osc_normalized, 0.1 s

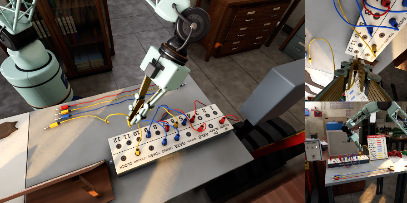R 442 -690 207, -55 -15 -82, 26 -97 0, 13. Base. Camera 361 -997 700, 27 56 -79, 93 -38 5

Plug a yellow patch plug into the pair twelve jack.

[-0.025, -0.006, -0.002, 0.000, 0.000, 0.000, 1.00, 0.000, 0.000, 0.000]
